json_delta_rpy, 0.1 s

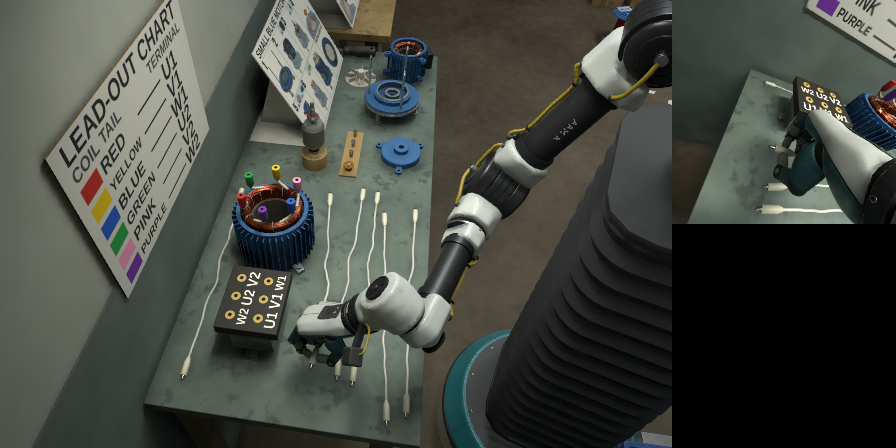R 412 -513 64, 21 -3 -98, 2 -100 4, 1, tips 18 34 106, 18 56 108, 7 45 63, -10 43 56, -22 42 52. Base. Camera 752 -300 911, -58 -28 -77, -44 90 0

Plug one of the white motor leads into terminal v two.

{"arm": {"position": {"x": -1.1, "y": -0.7, "z": 1.9}, "rotation": {"roll": -0.9, "pitch": 0.7, "yaw": 0.5}, "grip": 0.00}}
